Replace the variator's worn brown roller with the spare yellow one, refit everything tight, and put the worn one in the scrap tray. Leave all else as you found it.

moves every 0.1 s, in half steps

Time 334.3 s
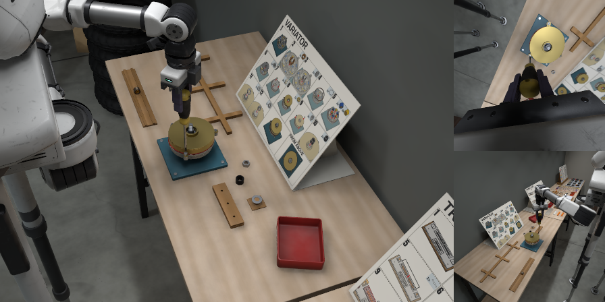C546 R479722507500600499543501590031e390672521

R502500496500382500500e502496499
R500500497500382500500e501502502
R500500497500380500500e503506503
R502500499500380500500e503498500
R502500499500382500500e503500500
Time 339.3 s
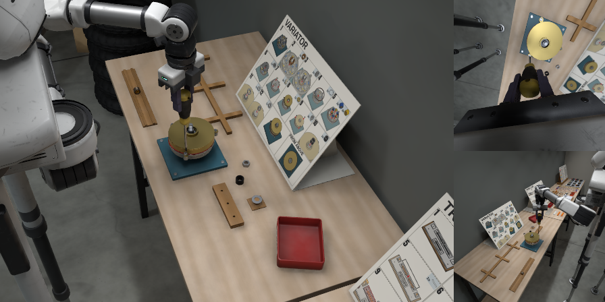C546 R479722507500600500561500579031e390672521

R499500498500380500500e499496498
R500500497500382500500e499498498
R502500496500382500500e503504503
R503500497500380500500e503504503
R502502499500380500500e502498499
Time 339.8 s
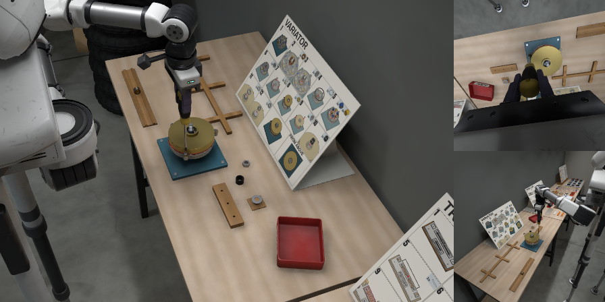C546 R479723506500600499448501586031e390672521

R502502499500382500500e504502502
R502500499500382500500e503498500
R503500500500382500500e504502502
R503504500500388500500e503494497
R503510500500428500500
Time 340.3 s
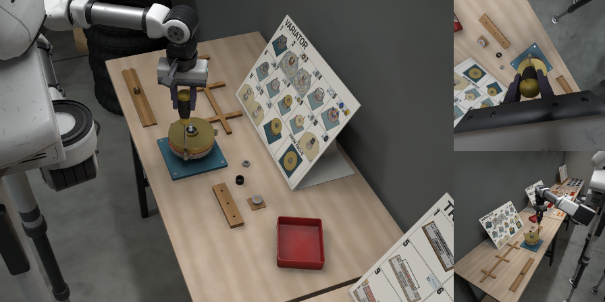C546 R480723506501600500400501500031e391672521

R500516500
R500512500
R500506500
hold
hold
R498504501500548500500
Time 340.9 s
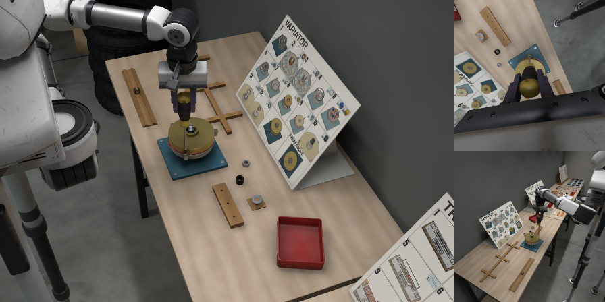C546 R480725506500600500400500498031e391671521

R498504501500596500500
R498504501500618500500
R498504501502622499500
R498504501502622499500e502532511
R498504501502620499500e497504500
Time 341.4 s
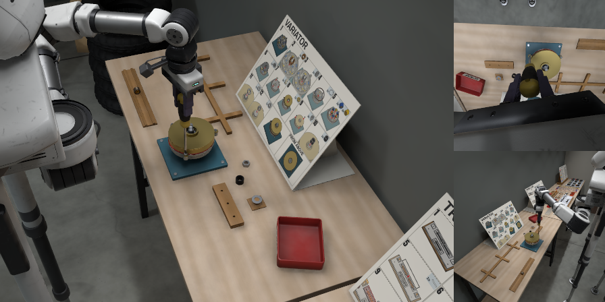C546 R479725506500600499450500587031e393683526

R500504503502620499500e497504500
R500504503500622500500e497502500
R501504504500622500500e497508503
R500504503499620498500e494504500
R500504503500620497500e493496495
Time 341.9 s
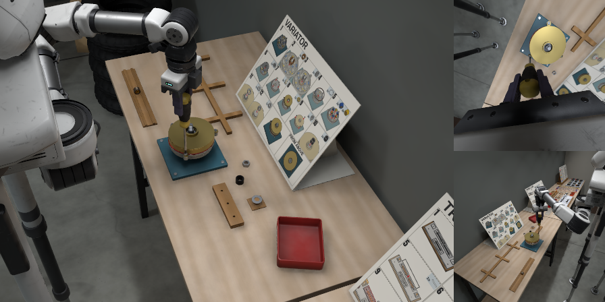C546 R479725507499600499553501585031e393683526

R501506504500620497500e496504498
R503506503500622500500e500500500
R504506502500622500500e501502502
R503506500500622500500e501502502
R503506500500620500500e501502502
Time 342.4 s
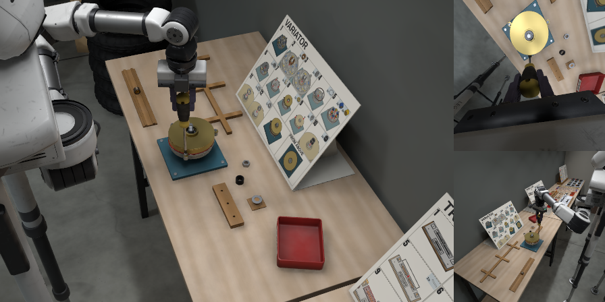C546 R479725507499600500600501491031e392682526

R503506500500620500500e500506503
R503506500500622500500e500500500
R502506499500622500500e501504502
R502506499500620500500e500500500
R502506499500620500500e507520508
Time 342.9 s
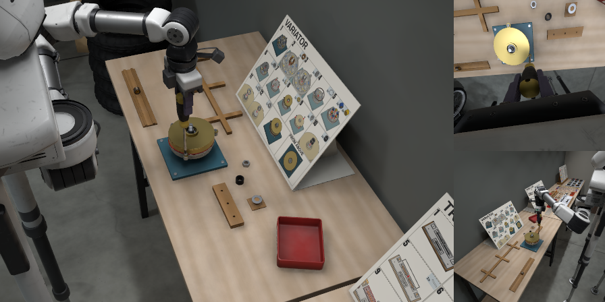C546 R480725507500600500539500408031e393683526

R503502500500614500500
R504492499500574500500
R503482500500520500500
R500482500502458499500e492464488
R497492500500408500500e482446479
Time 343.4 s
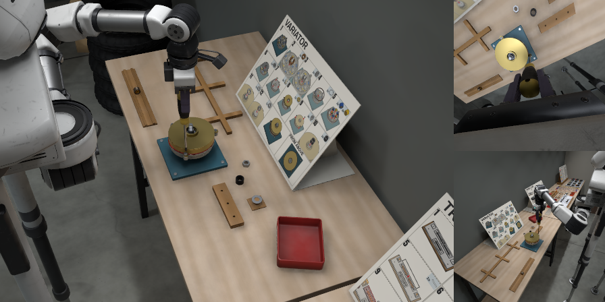C546 R481723507500600501510501401031e394685527

R497500500500386500500e481440475
R497500503500382500500e486458481
R496498501500382500500
R497498500499382498500e488472484
R497498500499382498500e492482488
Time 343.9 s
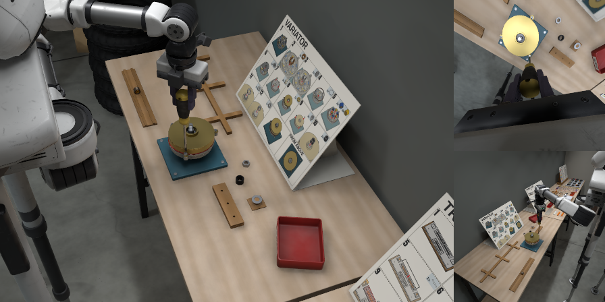C546 R480722507500600500596500471031e391673521

R497500500500380500500e499498498
R499500498500380500500e501508504
R499500498500382500500e499498498
R499500498500382500500e499494496
R499498498500382500500e499498498
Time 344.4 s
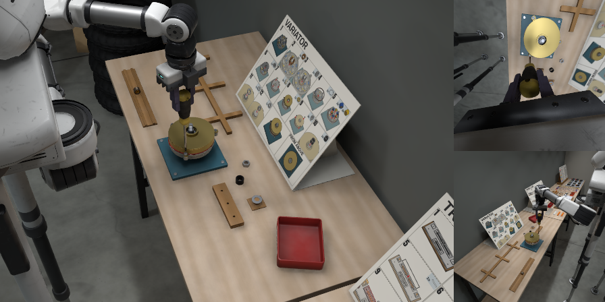C546 R479722507500600500570500572031e390672521

R500498497499382498500e499498498
R500500497500380500500e500500500
R500500497500380500500e503506503
R502500499500382500500e501502502
R502500499500382500500e503498500
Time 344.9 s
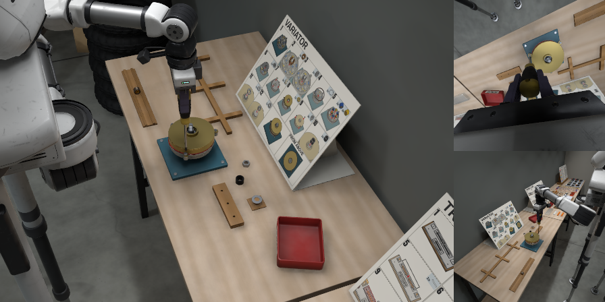C546 R479722507500600499469501595031e390672521

R503502497500380500500e504504505
R503502497500380500500e504500502
R503504500500382500500e504502502
R503502500500382500500e503498500
R503504500500388500500e504506505
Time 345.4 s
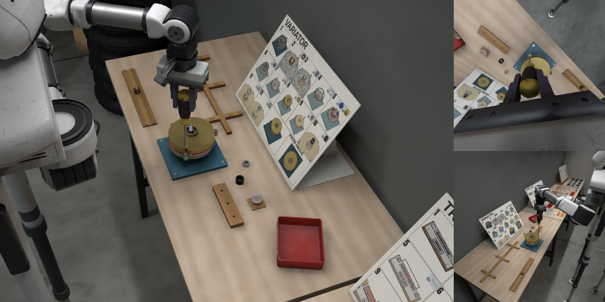C546 R480723506501600500401501516031e391672521

R500510500500428500500
R500518500
R500512500
R500506500
hold
R500504500500500500500
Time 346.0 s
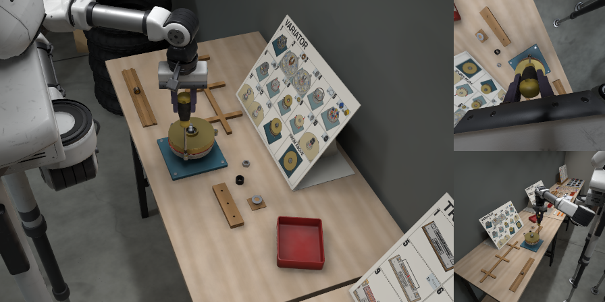C546 R480725506500600500400500495031e391673522

R500504500500508500500e501512504
R500504500500548500500e505532515
R498504501500592500500
R498504501500616500500
R498504501500620500500e501534513
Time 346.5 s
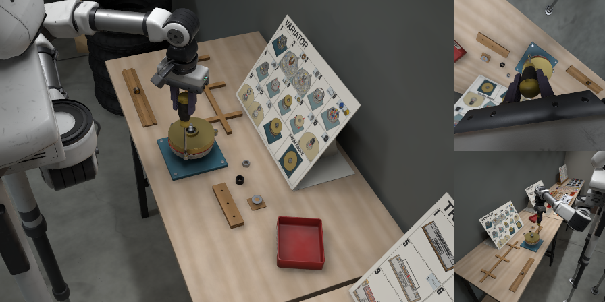C546 R479725506500600499412500548031e393681525

R498504501502622499500e500520506
R497504503502622499500e492506499
R497504503502622499500e490494495
R498504504500620500500e493500498
R498504504500620500500e496500498
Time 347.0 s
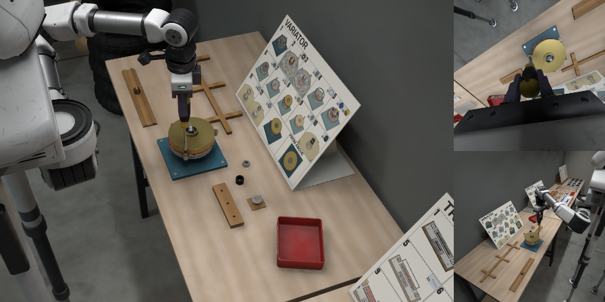C546 R479725506500600500502500600031e392682526

R500506503500620500500e497504500
R500506503500622500500e496504501
R500506503500622500500e499498498
R503506503500622500500e500506503
R503506503500620500500e500500500
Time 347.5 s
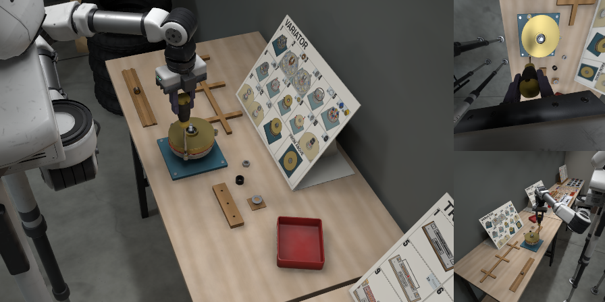C546 R479725507500600500590500544031e392683526

R503506503500620500500e503508503
R501506502500622500500e500502500
R503504500500622500500e500498500
R501504502500620500500e501504502
R503504500500622500500e501500502
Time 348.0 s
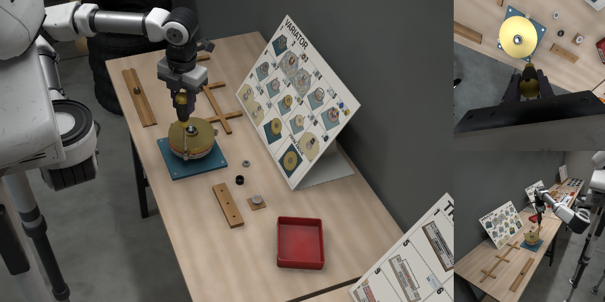C546 R480725507500600500581500441031e392683526

R503504500500622500500e505506503
R502504499500620500500
R502502499500612500500
R500492497500574500500
R500482497500522500500
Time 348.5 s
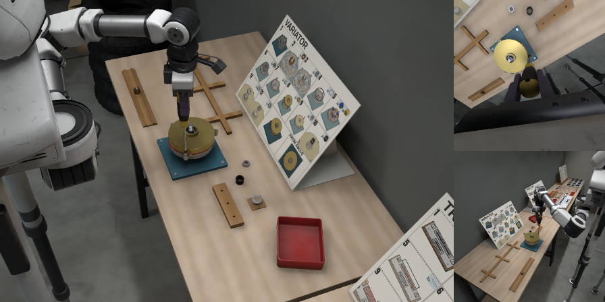C546 R480725507500600500499500400031e395690528

R499482498500458500500e491464489
R498492501500408500500e483446480
R498498504500386500500e479442476
R498498504500382500500
R497498503500380500500e487458479
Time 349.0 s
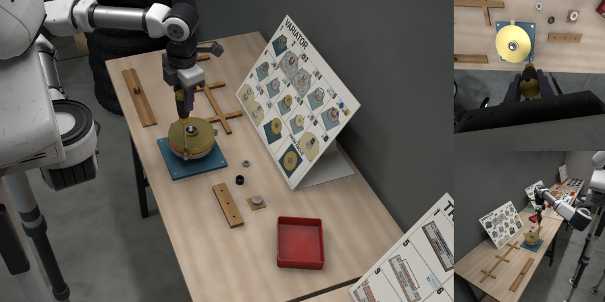C546 R480723507500600500567500426031e392677524

R497498500500380500500
R497498500500382500500e492478488
R497498500500382500500e497496497
R499500498500382500500e497502500
R497502497500382500500e497502500
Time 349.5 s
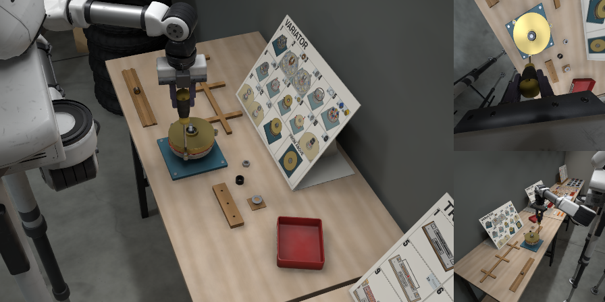C546 R479722508500600500597500526031e390672521

R497502497500382500500e497496497
R497500497500380500500e496492495
R500500497500380500500e500500500
R503500497500382500500e504506505
R503500497500382500500e501500502
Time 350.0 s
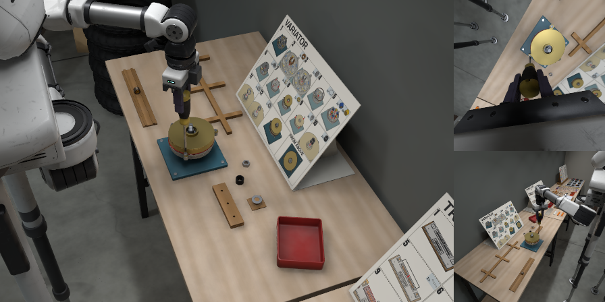C546 R479723507500600499522501598031e390672521

R503500497500380500500e501500502
R502502499500380500500e503506503
R502502499500382500500e503504503
R502502499500382500500e503498500
R504502499500382500500e504494499
